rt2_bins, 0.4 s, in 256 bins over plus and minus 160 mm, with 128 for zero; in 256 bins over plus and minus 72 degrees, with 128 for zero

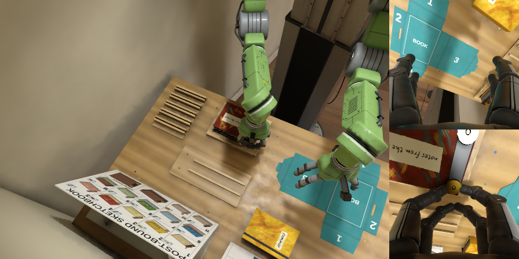R 387 51 65, 0 0 -100, -46 89 0, 16, tips 18 -15 145, 18 16 144, -18 6 146, -18 -6 145. L 396 304 168, 0 0 -100, 61 -79 0, 126, tips 18 74 147, 18 -74 147, -18 -74 147, -18 74 147. Base. Camera 779 252 1014, -28 -36 -89, -66 75 -9

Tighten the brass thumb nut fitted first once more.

0 128 128 128 128 128 128 171 128 117 129 128 137 129 128 143 128 128 113 129 128 128 128 128 128 128 0 128 128 128 128 128 128 128 128 128 128 128 128 128 128 128
